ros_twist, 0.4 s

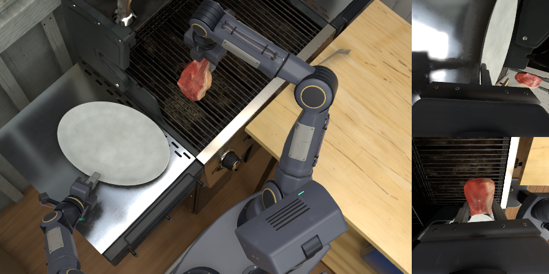R 480 -311 243, 0 -1 -100, -100 -8 0, 49. L 519 107 27, 28 -79 -54, 19 -51 84, 3. Camera 36 254 1605, 20 -28 -94, -73 -68 5

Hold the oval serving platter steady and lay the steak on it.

right_twist: {linear: {x: -0.017, y: 0.047, z: 0.010}, angular: {x: 0.01, y: 0.00, z: 0.15}}
right_gripper: {position: 0.045}
left_twist: {linear: {x: 0.000, y: 0.000, z: 0.000}, angular: {x: 0.00, y: 0.00, z: 0.00}}
left_gripper: {position: 0.000}
